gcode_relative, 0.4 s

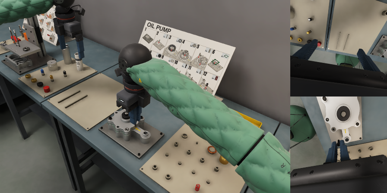R 638 -33 900, 0 0 -100, 100 0 0, 9. L 699 361 983, -1 0 -100, 0 -100 0, 110. Base. Camera 251 -380 1388, 62 50 -61, 64 -77 3

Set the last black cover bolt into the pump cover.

T1 G91 G1 X-7.8 Y25.1 Z-13.1 A0.0 B0.0 C0.0 S7.3
T2 G91 G1 X-0.1 Y0.5 Z0.0
